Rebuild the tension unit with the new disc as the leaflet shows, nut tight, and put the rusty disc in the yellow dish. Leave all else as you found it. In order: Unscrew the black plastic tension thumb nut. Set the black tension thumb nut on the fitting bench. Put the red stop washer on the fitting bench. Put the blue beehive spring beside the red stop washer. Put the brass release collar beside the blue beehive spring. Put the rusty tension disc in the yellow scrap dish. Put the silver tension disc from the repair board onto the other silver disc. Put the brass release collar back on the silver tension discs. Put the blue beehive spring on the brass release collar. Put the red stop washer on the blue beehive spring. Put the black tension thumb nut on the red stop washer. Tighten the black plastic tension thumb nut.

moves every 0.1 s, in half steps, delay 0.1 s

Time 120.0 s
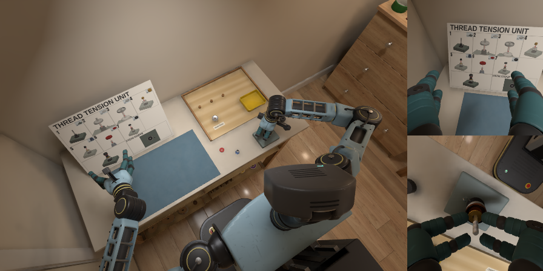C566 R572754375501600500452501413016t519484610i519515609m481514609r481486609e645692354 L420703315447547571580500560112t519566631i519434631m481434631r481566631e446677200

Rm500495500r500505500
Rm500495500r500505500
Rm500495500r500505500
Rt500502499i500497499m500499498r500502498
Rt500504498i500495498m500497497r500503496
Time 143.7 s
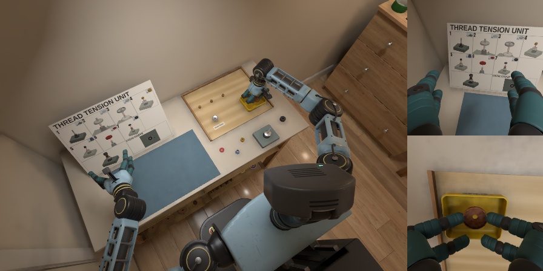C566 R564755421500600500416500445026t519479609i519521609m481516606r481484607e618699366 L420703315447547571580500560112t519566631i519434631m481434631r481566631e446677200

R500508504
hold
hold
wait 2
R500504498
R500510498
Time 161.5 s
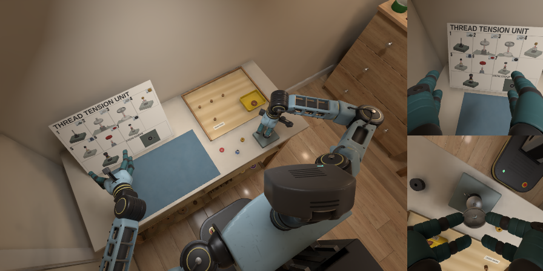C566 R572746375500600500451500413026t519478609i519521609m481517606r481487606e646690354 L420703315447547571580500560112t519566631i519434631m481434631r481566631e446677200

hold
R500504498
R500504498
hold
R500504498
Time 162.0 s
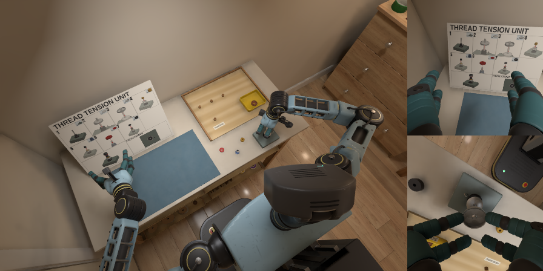C566 R572747375500600500451500413026t519478609i519521609m481517606r481487606e646691354 L420703315447547571580500560112t519566631i519434631m481434631r481566631e446677200

hold
R500504500
hold
hold
hold
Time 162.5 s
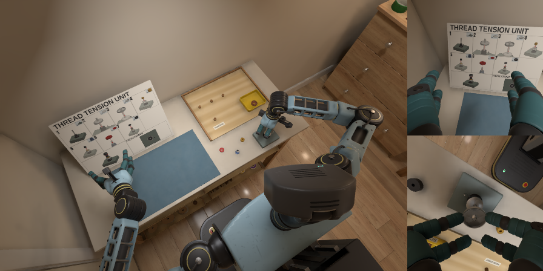C566 R572748375500600500451500413026t519478609i519521609m481517606r481487606e646691354 L421703315447547571580500560112t519566631i519434631m481434631r481566631e446677200

hold
R500504498
R500506498
R500510496
R500512498
R502514498
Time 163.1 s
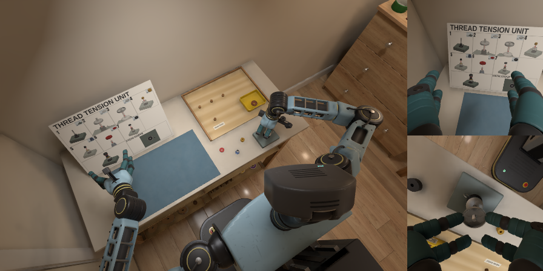C566 R572748375500600500451500413026t519478609i519521609m481517606r481487606e645691354 L421703315447547571580500560112t519566631i519434631m481434631r481566631e446677200

R502514498
R502514498
R502514498
R502512500
R502512498
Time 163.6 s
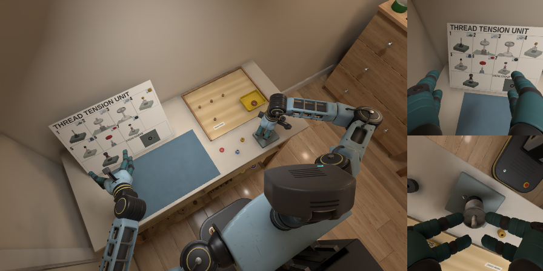C566 R572751375500600500451500413026t519478609i519521609m481517606r481487606e646692354 L420703315447547571580500560112t519566631i519434631m481434631r481566631e446677200

R502512498502500500500
R500514498
R500514498
R500514498
R502512498
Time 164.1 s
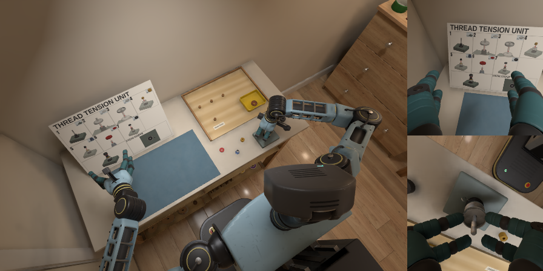C566 R572754375500600500451500413026t519478609i519521609m481517606r481487606e645692354 L420703315447547571580500560112t519566631i519434631m481434631r481566631e446677200

R502508500
R502506500
R500504500
R500504500
R500506498
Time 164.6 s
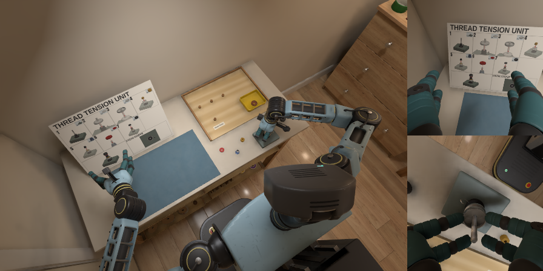C566 R572756375500600501451500413026t519478609i519521609m481517606r481487606e645693354 L420703315447547571580500560112t519566631i519434631m481434631r481566631e446677200

R500506498
R500506498
R500506498
hold
R502498498
Ri500494498
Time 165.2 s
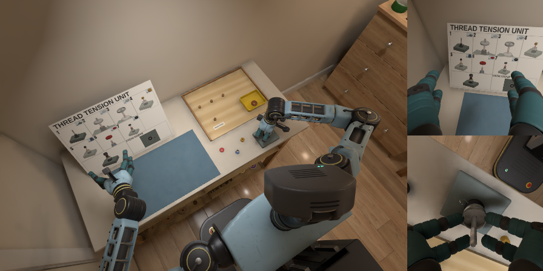C566 R572757375500600501451500413026t519478608i519520609m481517606r481487606e645693354 L420703315447547571580500560112t519566631i519434631m481434631r481566631e446677200

hold
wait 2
R500500500
Rt500503499i500496498
Rt500501500i500499500
Rt500498500i500502500m500502500r500498500
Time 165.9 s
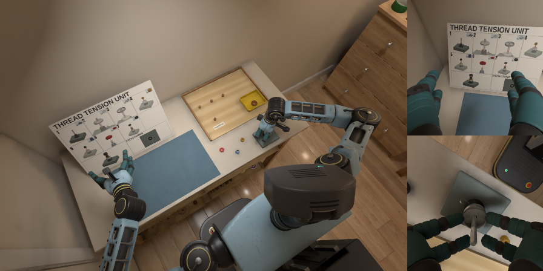C566 R572756375500600500451500413026t519478608i519521609m481517606r481487606e645693354 L420703315447547571580500560112t519566631i519434631m481434631r481566631e446677200

Rt500497501i500504500m500504500r500496500
Rt500497502i500504500m500506501r500491501
R502500498t500497502i500504500m500506502r500490502
Rt500499500i500502500m500505503r500492503
hold
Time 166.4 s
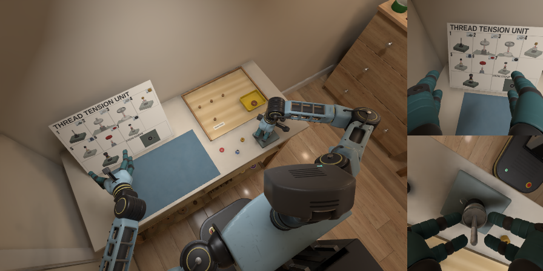C566 R572757375500600501451500413035t519474610i519525610m481522607r481480607e645693354 L420703315447547571580500560112t519566631i519434631m481434631r481566631e446677200

hold
Rm500501501r500498501
hold
Rm500501500
Rm500501500
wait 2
R500492498
R500484498
R500474498
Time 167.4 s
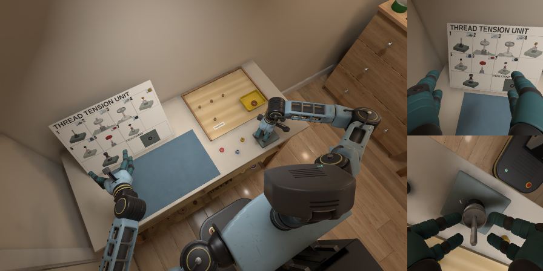C566 R572756375500600501451500413035t519475610i519526610m481526610r481474610e645693354 L420703315447547571580500560112t519566631i519434631m481434631r481566631e446677200

R500466498
R500456498
R500448498
R500442498
R496442498
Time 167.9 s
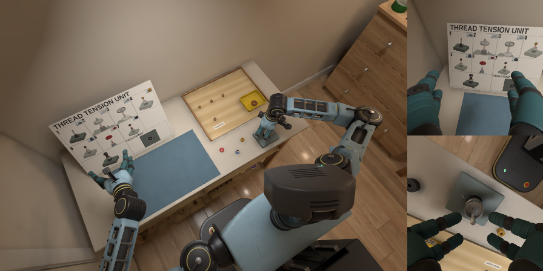C566 R572749375500600501451501413035t519475610i519526610m481526610r481474610e646691354 L420703315447547571580500560112t519566631i519434631m481434631r481566631e446677200

R476452496
R452466492498498500500
R432482490
R420496490
R418514488
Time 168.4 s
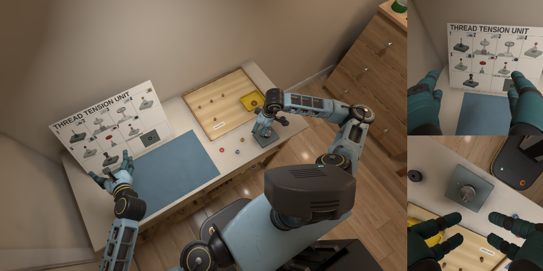C566 R565741374500600500452500412035t519475610i519526610m481526610r481474610e641693357 L420703315447547571580500560112t519566631i519434631m481434631r481566631e446677200

R418528486
R424540486
R430548486
R444552488
R458554490
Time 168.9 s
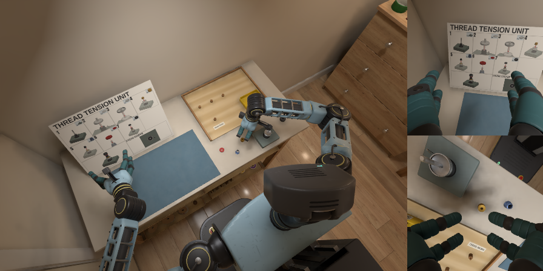C566 R549748371500600499452500412035t519475610i519526610m481526610r481474610e626702363 L420703315447547571580500560112t519566631i519434631m481434631r481566631e446677200

R472554490
R482552492
R488550494
R492546496
R496540498
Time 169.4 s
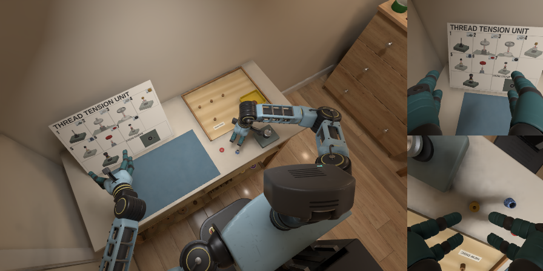C566 R544758370500600500452500412035t519475610i519526610m481526610r481474610e620707363 L420703315447547571580500560112t519566631i519434631m481434631r481566631e446677200

R498532500
R500520502
hold
hold
hold
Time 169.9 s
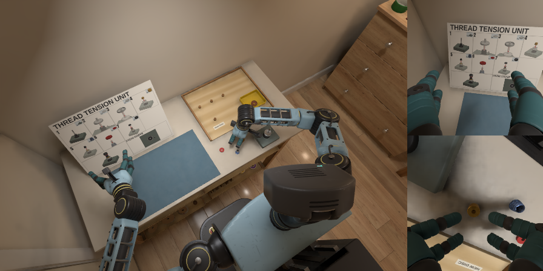C566 R543763370500600500452500412035t519475610i519526610m481526610r481474610e620709362 L420703315447547571580500560112t519566631i519434631m481434631r481566631e446677200

R502500498
hold
R502502498t500504499i500496499m500496499r500504499
R504508498
R504516498
R504520500i500498499m500498499r500502499
R502518500t500503499i500495498m500495498r500505498
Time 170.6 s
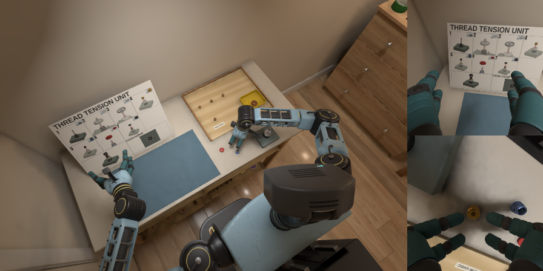C566 R544765370500600500452500412028t519478609i519522609m481522609r481478609e620709361 L420703315447547571580500560112t519566631i519434631m481434631r481566631e446677200

R502512500t500501499i500498499m500498499r500502499
Rt500500501i500500501m500500501r500500501
Rt500499501
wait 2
Rt500505500i500495500m500495500r500505500
R502500500
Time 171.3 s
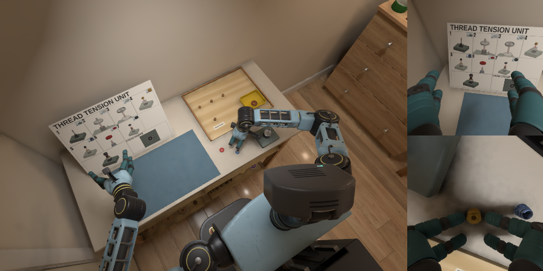C566 R544767370500600500452500412025t519479609i519521609m481521609r481479609e620710361 L420703315447547571580500560112t519566631i519434631m481434631r481566631e446677200

Rt500505500i500495500m500495500r500505500
Rt500505500i500495500m500495500r500505500
Rt500500499i500500499m500495500r500505500
Rt500499500m500495500r500505500
Ri500500499m500495500r500505500
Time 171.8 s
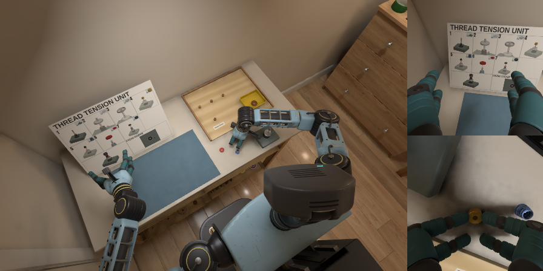C566 R544767370500600500452500412016t519484610i519516610m481513609r481487609e620710361 L420703315447547571580500560112t519566631i519434631m481434631r481566631e446677200

Rm500495500r500505500
Rm500495500r500505500
Rm500495500r500505500
Rt500502499i500497499m500499499r500501499
Rt500503498i500496498m500498497r500502497
